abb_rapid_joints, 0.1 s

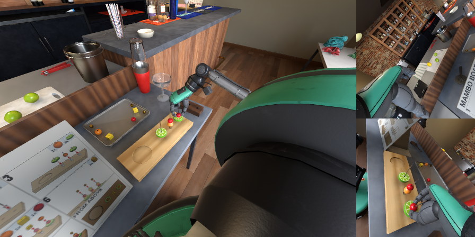R joints -6 58 13 106 90 -80 -51, 382 -357 71, -7 2 -100, 51 86 -2, 8, tips 16 31 125, 15 64 125, 6 45 65, -10 42 58, -22 41 52. L joints 84 121 -39 123 115 -67 -7, 320 422 454, 35 10 -93, -91 28 -31, 96, tips 15 12 123, 21 -106 124, 4 -106 125, -13 -107 122, -28 -104 102. Torso joints 332. Base. Head -43 46. Camera 79 -55 508, 48 -47 -74, -68 -73 3
T_ROB_R: MoveAbsJ [-6.3,57.9,13.0,106.0,90.2,-80.5,-50.6], vmax, fine, tool0;
T_ROB_R: g_MoveTo 8.3;
T_ROB_R: Set_thumb [15.5,31.2,124.5];
T_ROB_R: Set_index [15.2,64.4,125.4];
T_ROB_R: Set_middle [6.5,44.6,64.7];
T_ROB_R: Set_ring [-9.9,41.6,57.9];
T_ROB_R: Set_little [-21.8,41.2,52.4];
T_ROB_L: MoveAbsJ [83.6,121.3,-38.9,122.7,115.0,-66.5,-6.9], vmax, fine, tool0;
T_ROB_L: g_MoveTo 96.0;
T_ROB_L: Set_thumb [15.1,12.0,123.1];
T_ROB_L: Set_index [21.1,-105.7,124.2];
T_ROB_L: Set_middle [4.0,-106.2,125.3];
T_ROB_L: Set_ring [-12.5,-106.9,121.5];
T_ROB_L: Set_little [-28.1,-104.4,102.2];
Set_torso [332.4];
Set_base [0.0,0.0,0.0];
Set_head [-42.8,45.7];

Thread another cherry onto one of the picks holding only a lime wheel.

T_ROB_R: g_MoveTo 9.3;
T_ROB_R: Set_thumb [14.9,30.1,124.6];
T_ROB_R: Set_index [15.2,65.4,125.5];
T_ROB_R: Set_middle [6.4,44.1,65.4];
T_ROB_R: Set_ring [-10.0,41.8,57.8];
T_ROB_R: Set_little [-21.5,41.2,52.3];
